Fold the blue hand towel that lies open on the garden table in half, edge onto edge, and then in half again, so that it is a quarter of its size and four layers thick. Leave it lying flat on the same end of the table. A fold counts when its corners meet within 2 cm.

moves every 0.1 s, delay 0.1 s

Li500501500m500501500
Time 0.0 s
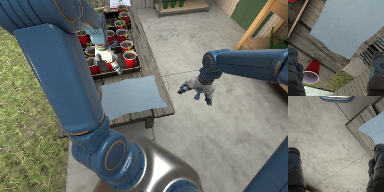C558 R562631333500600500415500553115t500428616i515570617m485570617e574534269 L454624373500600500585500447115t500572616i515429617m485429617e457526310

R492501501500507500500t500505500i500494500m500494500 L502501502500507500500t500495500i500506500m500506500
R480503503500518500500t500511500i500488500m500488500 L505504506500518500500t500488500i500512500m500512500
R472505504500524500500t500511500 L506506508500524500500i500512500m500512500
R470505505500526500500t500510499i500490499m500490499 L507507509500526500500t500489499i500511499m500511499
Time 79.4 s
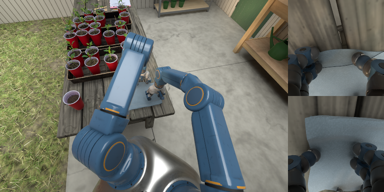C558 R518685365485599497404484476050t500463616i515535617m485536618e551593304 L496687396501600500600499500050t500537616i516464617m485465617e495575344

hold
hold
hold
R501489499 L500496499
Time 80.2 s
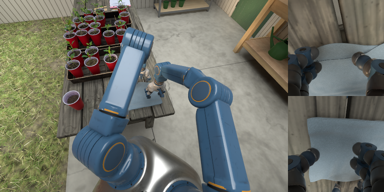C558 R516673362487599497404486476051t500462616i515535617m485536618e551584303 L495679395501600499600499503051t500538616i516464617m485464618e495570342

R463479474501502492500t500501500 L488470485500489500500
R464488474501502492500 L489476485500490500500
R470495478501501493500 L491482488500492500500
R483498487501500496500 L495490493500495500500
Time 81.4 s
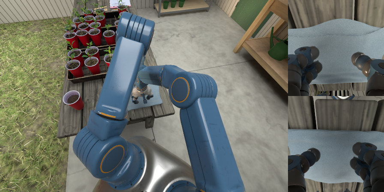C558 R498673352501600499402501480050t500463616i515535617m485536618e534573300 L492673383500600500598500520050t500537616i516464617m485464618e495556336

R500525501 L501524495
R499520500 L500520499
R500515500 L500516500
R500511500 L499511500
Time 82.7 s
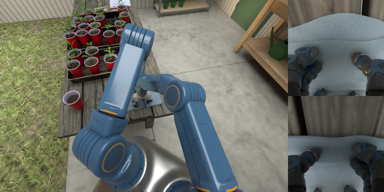C558 R498687353500600500402500481050t500463616i515535617m485536617e532585302 L492686381500600500598500519050t500537616i516464617m485464618e495566341

Rm499500500 L500501500
R501503499 L499502500
L499502500
Rm499499500 L500502500m500500499
R500503499
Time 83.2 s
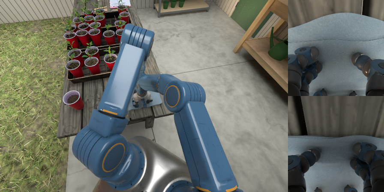C558 R498687353500600500402500481050t500463616i515535617m485536617e532585302 L492687382500600500598500519049t500537616i516464617m485465618e495566341

hold
Lt500501500
Ri499501501
R501503499t500505500i500496500m500495500 L500502500t500495500i500504500m500504500
R502503500 L502502500
R504503500i500495500 L503503500
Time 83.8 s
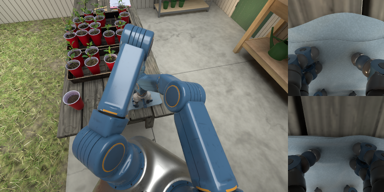C558 R498687353500600500402500481047t500464616i515535617m485534617e532585302 L493687382501600500598499519047t500535616i516465617m485466617e495567341

R504503500t500505500i500495500m500495500 L503503500t500495500i500504500m500504500
R503503500t500504500i500495500m500496500 L502503500t500495500i500504500m500504500
R504503500t500504500i500495500m500496500 L502503500t500495500m500504500
R504503500t500504500i500495500m500495500 L502503500t500495500i500504500m500504500
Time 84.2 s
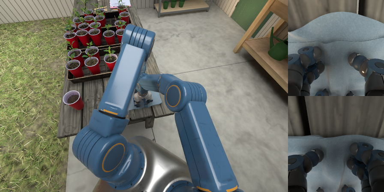C558 R499687353500600500402500481038t500469616i515530617m485529617e532585302 L494687382501600500598499519038t500530616i516469617m485469617e496567341

R504504500t500504500i500495500 L502503500t500496500i500504500m500504500
R504504500t500504500i500496500m500496500 L502503500t500496500m500504500
R504503500i500496500m500496500 L502503500t500496500i500504500m500504500
R504503500t500503501i500496500m500496500 L503503500t500496500i500504500m500504500
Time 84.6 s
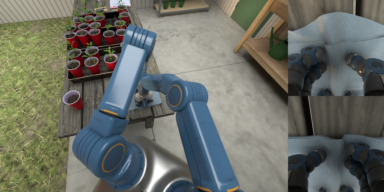C558 R501687354500600500402500481028t500474615i515525617m485525617e534585303 L495687382501600500598499519030t500526615i516473617m485473617e497567341

R504504500t500503501i500496500m500496500 L503503500t500496501m500504501
R504504500t500503501i500496500m500496500 L503503500t500496501i500504501m500504501
R504504500t500503501i500496501m500496501 L503503500t500496501i500504501m500504501
R504504500t500503501i500496501m500496501 L503504500t500496500i500504500m500505500
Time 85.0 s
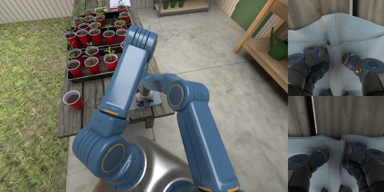C558 R502687354500600500402500481019t500479615i515521617m485521617e534585303 L497687383501600500598499519021t500521616i516476617m485477617e498567341

R504504500t500503501i500496500m500496500 L503504500t500495500i500505500m500506500
R504504500t500504501i500495500m500495500 L503504500t500495500i500505500m500506500
R505504500t500504501i500495500m500495500 L503503501i500505500m500505500
Rt500503501i500495501m500495501 L502504500i500505500m500505500
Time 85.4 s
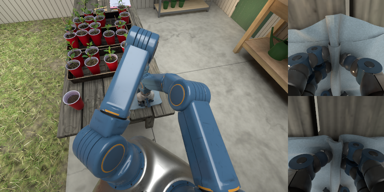C558 R503687354500600500402500481010t500484615i515516617m485517617e535585303 L498687383500600500598500519011t500515616i515481617m485483618e499568340

Rt500505498i500495498m500495498 L501504500i500505500m500505501
Rt500510494i500491495m500491495 Lt500498499i500502499m500502499
Rt500511493i500491494m500491494 Lt500493496i500506497m500506497
Rt500506496i500495497m500494497 Lt500489494i500508495m500508495
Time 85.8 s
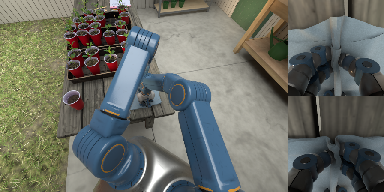C558 R504687354500600500402500481000t500490613i515510615m485510616e536585303 L498687383500600500598500519003t500513615i515486617m485488617e500568340

Rt500503499i500498499m500497499 Lt500492496i500506497m500505497
Rt500502499m500498499 Lt500496498i500503499m500503498
Ri500499500 Lt500498499i500501500m500502499
R501499499t500501500m500498500 L500499500
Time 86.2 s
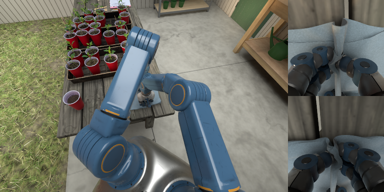C558 R504687354500600500402500481000t500490613i515510615m485510616e536585303 L498687383500600500598500519000t500509613i515489615m485490615e500568340

R501492499 L500491500t500499499m500502499
R500481500 L500481501i500501499
R499470499t500502499m500498499 L500470500m500502499
R500468499 L500468499t500499500
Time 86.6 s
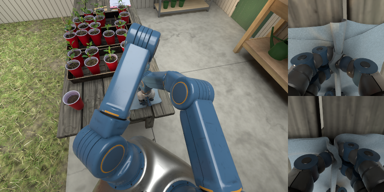C558 R504681354500600500402500481000t500490614i515510616m485510616e536581302 L498681382500600500598500519000t500509613i515489616m485489616e500565339

R500481499 L500481500
hold
L500500501
hold
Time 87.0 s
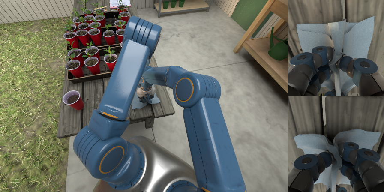C558 R504675354500600500402500481000t500490614i515510616m485510616e538575301 L498675382500600500598500519000t500509614i515489615m485489616e499559336

Li500501500
hold
L500500500
hold
